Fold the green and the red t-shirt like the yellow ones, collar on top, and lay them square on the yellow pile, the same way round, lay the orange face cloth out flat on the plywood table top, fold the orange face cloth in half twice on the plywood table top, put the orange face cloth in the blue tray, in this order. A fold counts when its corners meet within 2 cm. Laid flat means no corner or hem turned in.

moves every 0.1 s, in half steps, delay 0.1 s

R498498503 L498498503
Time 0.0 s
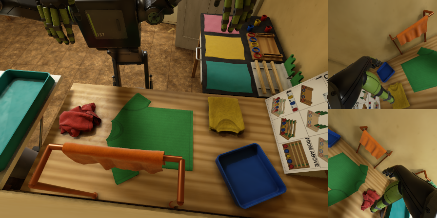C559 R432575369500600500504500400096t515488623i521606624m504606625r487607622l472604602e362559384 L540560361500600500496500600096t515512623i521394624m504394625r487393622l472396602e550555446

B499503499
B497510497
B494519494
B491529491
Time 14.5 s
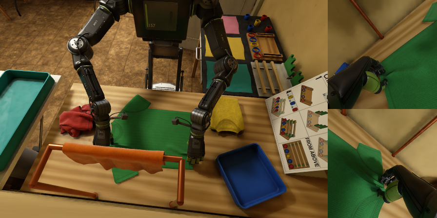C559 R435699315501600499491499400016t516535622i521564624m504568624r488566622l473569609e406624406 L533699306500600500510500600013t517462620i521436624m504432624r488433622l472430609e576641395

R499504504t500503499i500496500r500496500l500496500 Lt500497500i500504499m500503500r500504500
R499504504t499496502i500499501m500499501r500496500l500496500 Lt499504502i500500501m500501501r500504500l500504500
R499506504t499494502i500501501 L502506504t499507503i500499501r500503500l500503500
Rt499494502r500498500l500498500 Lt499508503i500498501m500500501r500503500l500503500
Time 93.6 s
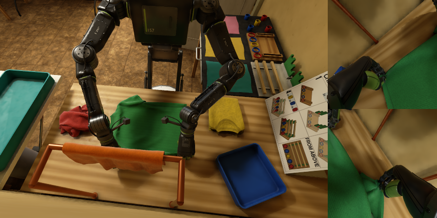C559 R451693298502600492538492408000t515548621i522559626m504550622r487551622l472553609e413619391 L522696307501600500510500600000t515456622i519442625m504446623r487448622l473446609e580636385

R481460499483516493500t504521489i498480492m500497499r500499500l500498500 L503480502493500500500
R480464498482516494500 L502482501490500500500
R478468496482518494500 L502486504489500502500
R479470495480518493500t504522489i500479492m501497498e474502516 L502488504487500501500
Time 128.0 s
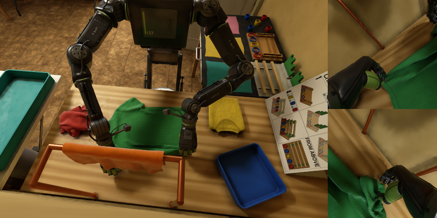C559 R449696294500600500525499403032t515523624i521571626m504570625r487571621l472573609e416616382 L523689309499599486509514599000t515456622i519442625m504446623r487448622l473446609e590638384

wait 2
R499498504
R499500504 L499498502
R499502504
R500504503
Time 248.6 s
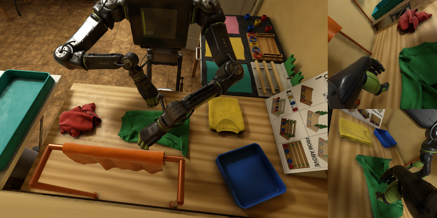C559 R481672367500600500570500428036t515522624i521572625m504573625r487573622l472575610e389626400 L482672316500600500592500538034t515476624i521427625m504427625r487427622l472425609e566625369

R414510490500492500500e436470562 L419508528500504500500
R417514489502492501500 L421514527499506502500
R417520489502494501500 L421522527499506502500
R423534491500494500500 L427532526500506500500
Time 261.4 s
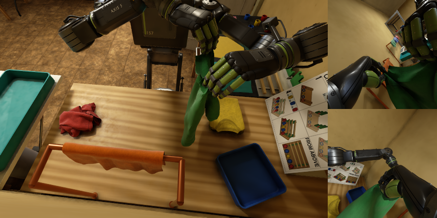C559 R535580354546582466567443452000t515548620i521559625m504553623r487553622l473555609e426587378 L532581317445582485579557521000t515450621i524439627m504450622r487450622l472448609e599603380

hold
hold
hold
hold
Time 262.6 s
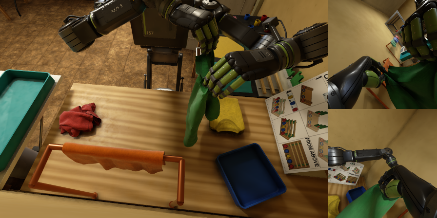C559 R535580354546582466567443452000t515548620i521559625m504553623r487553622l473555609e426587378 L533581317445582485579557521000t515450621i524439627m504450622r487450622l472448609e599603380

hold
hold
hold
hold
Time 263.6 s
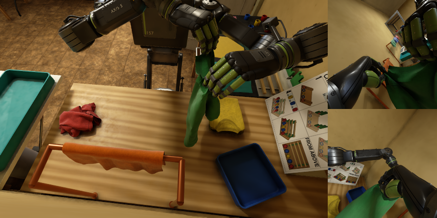C559 R535580354546582466567443452000t515548620i521559625m504553623r487553622l473555609e426587378 L533581317445582485579557521000t515450621i524439627m504450622r487450622l472448609e599603380

R494528505502500504500 L492528504501500496500
R488544503504500505500 L487544501502500494500
R485556504505500506500 L483554500502500494500
R479560505505500506500 L474558501501500491500
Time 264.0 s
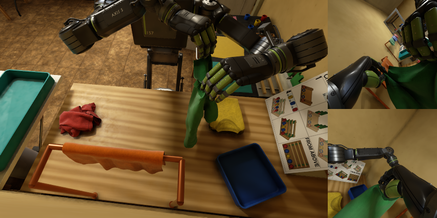C559 R533588354544584468568446451000t515548620i521559625m504553623r487553622l473555609e424592377 L531589317448584486581554521000t515450621i524439627m504450622r487450622l472448609e599607380

R472558505505500506500 L469556505501500491500
R463552503505500506500e468524507 L463552503500500493500
R459548505506500509500e464518509 L459548503502500494500
R458548507506502509500e463516510 L455548505502500494500
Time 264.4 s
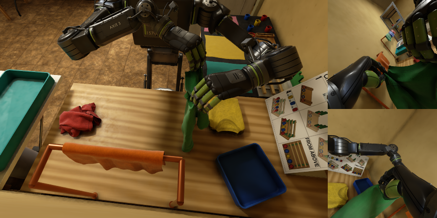C559 R527601355539587472571451449000t515548620i521559625m504553623r487553622l473555609e417598379 L525601317453587487584549522000t515450621i524439627m504450622r487450622l472448609e598612380

R455548507504502508500e462524512 L455548507502498494500
R454546506505502506500e460522515 L453544508502498494500
R452542505507500507500e458520517 L450542508502498494500e487512493
R450540504506500509500 L448542507500498493500e484508491
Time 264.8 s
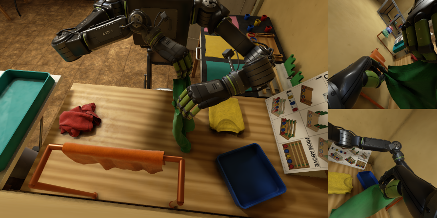C559 R517612356534591475573458446000t515548620i521559625m504553623r487553622l473555609e409602382 L515612318457589488586545524000t515450621i524439627m504450622r487450622l472448609e596616379

R450538504504502508500 L448538507499498494500e481508489
R450542504505502506500 L448540507501500496500
R451542507505502506500 L450540508502500494500
R451542507504502508500 L451542507502498494500
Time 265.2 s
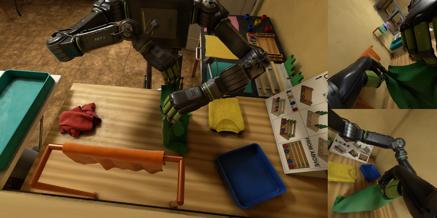C559 R507621356529593478574464444000t515548620i521559625m504553623r487553622l473555609e400607387 L504622319461591489588541525000t515450621i524439627m504450622r487450622l472448609e592618377

R451544507504502508500 L452544505501498496500
R452544505505500506500 L452544505501498496500
R455544505505500506500 L455544505501498496500
R457544506507502507500 L455544505502498494500
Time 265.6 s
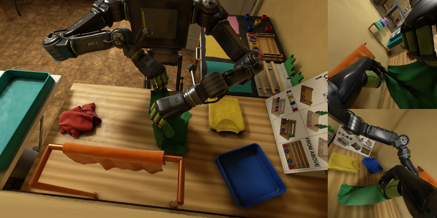C559 R496631357524595481576470442000t515548620i521559625m504553623r487553622l473555609e391611394 L494632320465593489589537526000t515450621i524439627m504450622r487450622l472448609e586622374

R457544506507502507500 L455546505502498494500
R457546506504502508500 L455546505501498496500
R455546505504502508500 L454546506501498496500
R455546505505500506500 L454544506501498496500e468506490
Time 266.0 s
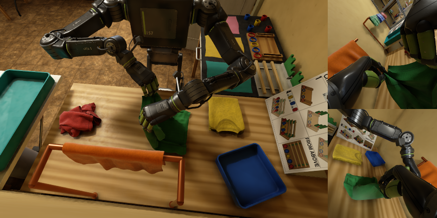C559 R486642358518597485576476440000t515548620i521559625m504553623r487553622l473555609e385614400 L484643320469594490590533528000t515450621i524439627m504450622r487450622l472448609e579625372

R455546505505500506500 L453544508502498494500e464506489
R457546506504502508500 L454544506502498494500
R457546506504502508500 L454544506501500496500
R455546505505502506500e477502533 L454544506501500496500
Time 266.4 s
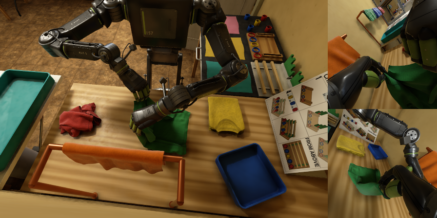C559 R476653359513598489577483438000t515549620i521559625m504553623r487553622l473555609e379617408 L473653321473596491591528530000t515450621i524439627m504450622r487450622l472448609e571627370

R455546505505502506500 L454542506501498496500
R455544505505500506500 L457542506500498497500
R455542505505500506500 L458544507500498497500
R456542503504502505500 L457544506500500497500
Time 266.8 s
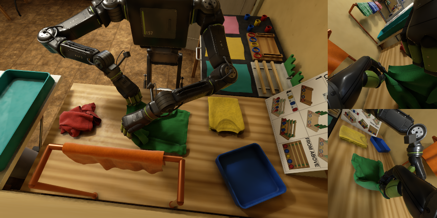C559 R465663360509599493577489437000t515549620i521559625m504553623r487553622l473555609e375617415 L463663322476597492592525530000t515450621i524439627m504450622r487450622l472448609e561631370

R458542504504502505500 L455542505500500497500
R457542506504502505500 L457544506
R457544506504500505500 L458544507501500498500
R457546506502500504500 L459544505
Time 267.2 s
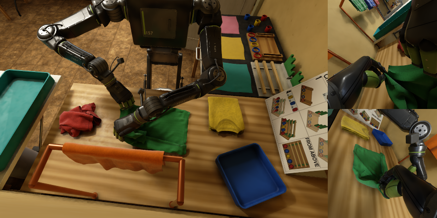C559 R455673361505600496577493436000t515549620i521559625m504553623r487553622l473555609e371619422 L453674323478597493592523531000t515450621i524439627m504450622r487450622l472448609e551634371

R457546506502502504500 L459542503500500497500
R457546506504502505500 L459544503
R457546506 L458542507e444506509
R458544504502500504500 L460542508e447498506
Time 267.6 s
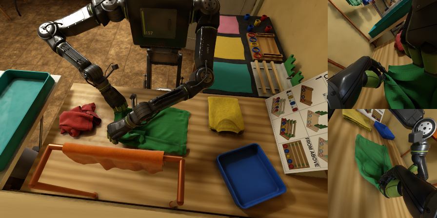C559 R445684362502600498576497436000t515549620i521559625m504553623r487553622l473555609e369619427 L443684324480598493593521531000t515450621i524439627m504450622r487450622l472448609e539637373

R459542503502502504500 L461540506500500500500e444490506
R468536504 L468532504e447490509
R477524505500500503500 L477522501498498499500
R488510503 L489510502
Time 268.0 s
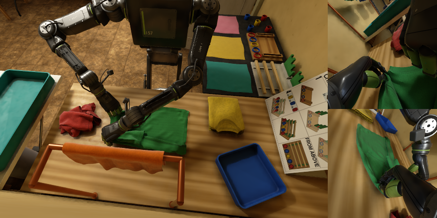C559 R436693363501600499576499435000t515549620i521560626m504553623r487553622l473555609e369620430 L435692324480598494593521531000t515450621i524439627m504450622r487450622l472448609e529635375

L499502504
hold
R503498502
hold
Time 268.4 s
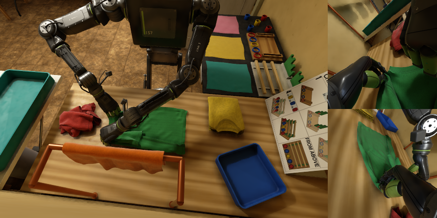C559 R435693363500600500576500435000t515549620i521560626m504553623r487553622l473555609e369620430 L434693325481598493593521531000t515450621i524439627m504450622r487450622l472448609e528635375

hold
L502496501
R504498501
hold
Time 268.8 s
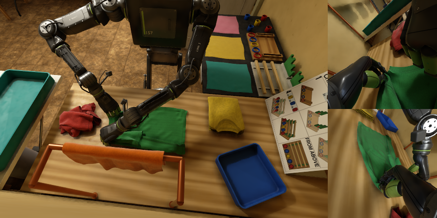C559 R435694363500600500576500435000t515549620i521560626m504553623r487553622l473555609e369620430 L434693324481598493593521531000t515450621i524439627m504450622r487450622l472448609e528635375

L503496502
hold
L503496502
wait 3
R502500501501500498500t503518491i499483493 L502500501t503482490
R502502501t502509496i499488496m500501501r500503500l499503500 L500502503t502490495i496515494m500499500r500497500l500497501
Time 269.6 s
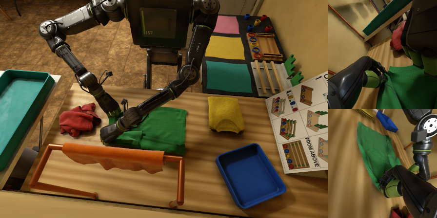C559 R436694363500600500576500435000t515549620i521560626m504553623r487553622l473555609e369620430 L434693324481598493593521531000t515450621i524439627m504450622r487450622l472448609e528635375

R500504503t500488502i499502499m500512502r500511500l499512501 L499502504502502501500t500513502i497499498m500489502r500489500l499486501
R500504503t499476504i499510500r500516500l500513500 L499502502t500525504i498491499m500484502r500478501l500482500
Rt500473504i499511500m500515502r500512500l500510500 L502502501500500500500t501526504i499490499r500482500l501486500
Rt500481502r500509500l501508499 Lt501522502i500491500m500486502r500490499l501492499
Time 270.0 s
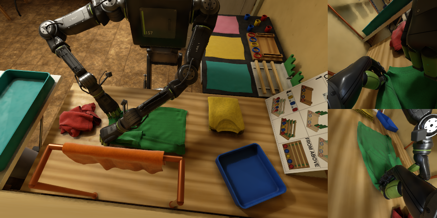C559 R435695363501600500576500435015t515534623i521564625m504563624r487565622l472566610e369620430 L434694324480598494593521531013t515465623i521435625m504438624r487435622l472433610e526636376

Rt500493501r500504500l500506500 Lt500508500i500497500m500493501r500498499l501496500
Rt500499500 L503496502t500502500
Rt500501500
hold
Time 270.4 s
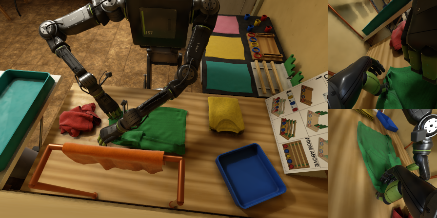C559 R435695363500600500576500435033t515523624i521571626m504570626r487571622l472573609e369621430 L434695324480598494593521531033t515477624i521430625m504429625r487429621l473427609e526636376

R502492504t500498500i500502500m500502500r500502500l500502500 L500492503t500502500i500498500m500498500r500498500l500498500
R501484506t500498500 L499484502
R500472507t500497500i500503500m500504500r500504500l500504500 L499472502t500503500i500496500m500497500r500496500l500496500
R500460510 L500460500
R502452511t500498500 L502454497499498502500t500502500
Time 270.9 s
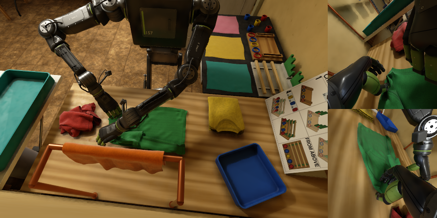C559 R435691364500600500576500435038t515521624i521573626m504573626r487574622l472576609e368618432 L433691324480598494593521531038t515479624i521427625m504427625r487426621l473424610e527634375

R503450510 L508452496e515464479
R506458509 L511458498500500500500
R505468506500502503500 L512466497
R505478503 L509478501
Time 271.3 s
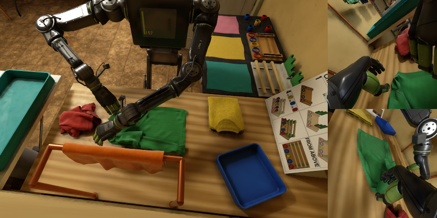C559 R435682366500600500576500435040t515519624i521574626m504575626r487575622l472577609e367615434 L434682323480598493593521531040t515481624i521425625m504426625r487425621l473423609e531627371

R503490502500500500500
hold
hold
hold
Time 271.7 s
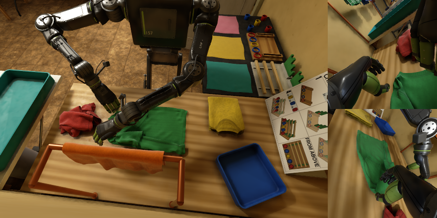C559 R435680366500600500576500435040t515519624i521574626m504575626r487575622l472577609e366615434 L435680322480598493593521531040t515481624i521425625m504426625r487425621l473423609e532627370

R503496502500502500500m500499500r500499500 L518488498501496498500i500501500
R505492503500504500500t500501500i500499500l500499500 L536478494501492496500t500499500m500501500r500501500l500501500
R505488506500508500500 L557466489502488494500
R505484506500510500500r500499500l500498500 L571460490503484492500r500502500
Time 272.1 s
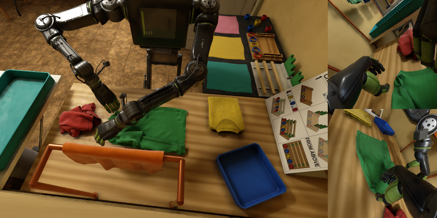C559 R436679366500600500574500433039t515520624i521574626m504574626r487575622l472577609e366615435 L440677321483598493592519535039t515480624i521426625m504426625r487425621l473424609e539624368

R507484507500510500500t500501500m500499500r500499500 L580460488504482491500t500495500i500503500m500501500r500501500l500501500
R504484508500512500500i500499500r500499500 L581462487505482493500t499500500i500501500r500501500e563464488
R504484508500512500500t500501500r500499500 L583470488505482493500t500496500i500502500m500502500e562466493
R504484508500512500500 L584478489505482493500t500501500i500499500m500501500e558476497
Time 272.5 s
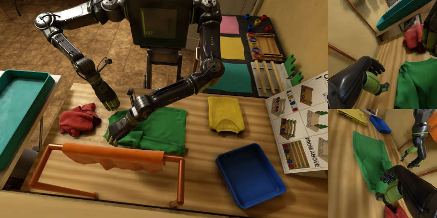C559 R436676367500600500568500427037t515521624i521573626m504573626r487574622l472575609e366614436 L457669318489599494587513548035t515478624i521428625m504427625r487427621l473425609e554616365

R507484507500512500500 L586486490505480493500e564480504
R507486507500514500500 L588492494505478493500m500499500
R509486509500514500500 L590496495503478495500t500501500
R510484510500514503500 L591494494503480495500
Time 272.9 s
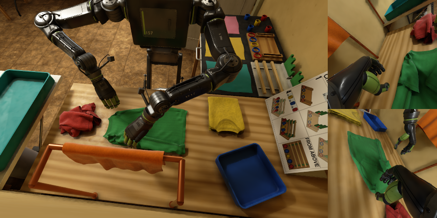C559 R437673368501600500561500420037t515521624i521572626m504573626r487573622l472575609e366613437 L476667316494600496579507561036t515478624i521427625m504428625r487427621l473425609e568613366

R510484510500514503500 L591494496505480496500i500501500
R511486508500514500500 L590494498504478498500
R510488507500514500500e500494493 L592496499502478497500e561488521
R510488510500514500500 L593500498502478497500e557488524
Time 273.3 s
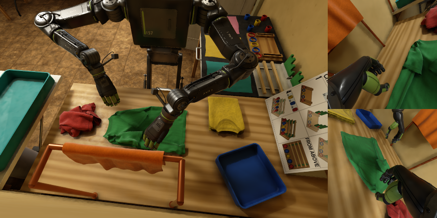C559 R439671370500600500552500414037t515521624i521572626m504573626r487573622l472575609e366613436 L496666314497600497568504573036t515478624i521428625m504427625r487427621l473425609e582611371

R510486510500514500500 L592500495504478498500
R511488508500516500500 L592502495504478498500
R511488508500516500500 L590502495502478497500
R511488508500514500500 L587500496501478498500
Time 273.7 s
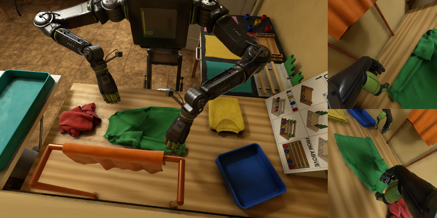C559 R441668372500600500541500409037t515521624i521572626m504573626r487573622l472575609e366613434 L516667313499600499554501584036t515478624i521428625m504427625r487427621l473425609e594610377

R510490507500512500500 L571498497503480500500
R507492505500510500500 L552498500501486498500
L526498501
R500498503 L509498501500498500500e503494502
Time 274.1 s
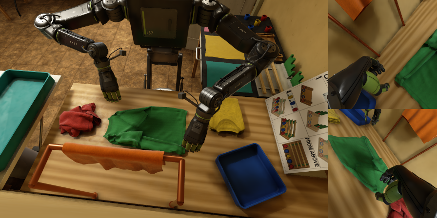C559 R443667372500600500533500406037t515521624i521572626m504573626r487573622l472575609e367614432 L530667312500600500543500590036t515478624i521428625m504427625r487427621l473425609e601610381

L499496502e498494499
Le498498499
hold
hold
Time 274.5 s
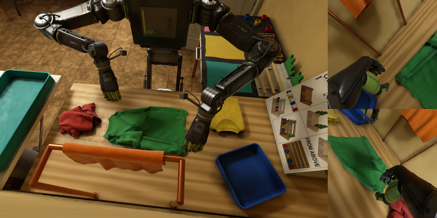C559 R443667372500600501533500406037t515521624i521572626m504573626r487573622l472575609e367613432 L530667312500600500543500590036t515478624i521428625m504427625r487427621l473425609e600610381

R507498497499502502500 L499498519m500501500l500501500
R516502492499506502500t500499500i500501500m500501500r500501500l500501500 L498500540500496500500t500499500i500501500r500501500
R525506486500508500500 L497502562500494500500t500495499i500503499m500502499
R531510481500510500500i500502500 L497504576500494500500t500500501i500501500m500501500r500502500l500502500
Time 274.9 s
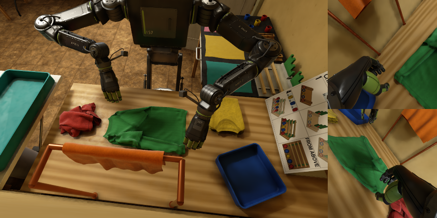C559 R445667371500600500531500405037t515521624i521573626m504573626r487573622l472575609e369616427 L529667317500600500541500591035t515478624i521429625m504428625r487427621l473425609e604610384

R534516480500512500500t500499500r500501500 L496508581500492500500t500496500i500502500m500501500r500501500e522502521
R534518480499514502500l500501500 L495512583501492498500t500502500i500498500m500499500r500501500e517504517
R532520479499514502500 L495514583501494498500t500500499i500500501m500501500e519506518
R534522477498512499500 L496514581500494500500t500501500i500499500
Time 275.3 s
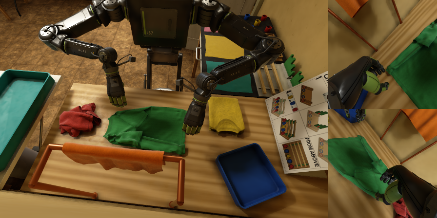C559 R452671366499600500522500402039t515520624i521574626m504574626r487574622l472576609e375622416 L529669335500600500536500593032t515476624i521430625m504429625r487429621l472427609e608611389

R532524479498512499500 L496520581502492501500i500501500m500501500
R532522479499512502500 L496526578503492500500
R532524479500512500500 L495532575501494498500
R531526478500512500500 L495536575500494500500
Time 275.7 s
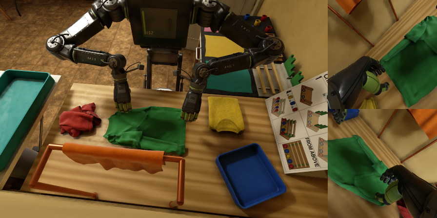C559 R459677361500600500513500401040t515520624i521574626m504574626r487575622l472577609e383629408 L528675352500600500531500595032t515477624i521430625m504430625r487429621l472427609e611616392

R527532480500512500500 L496542571500494500500
R523540485499510502500 L499550560501496498500e495530504
R514556490e523526492 L497560542500498500500e492532501
R508568496e512526504 L495566524
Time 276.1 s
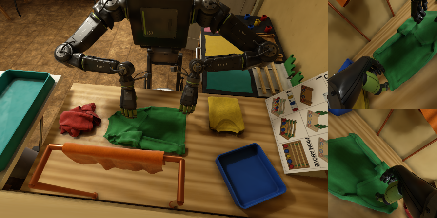C559 R465685356499600500505500400040t515520624i521574626m504574626r487575622l472577609e390635403 L528685366500600500527500596032t515476624i521430625m504430625r487429621l472427609e610623393

R503560500498500499500 L496558512
R502544501 L498542506
R500522503 L499522504
hold
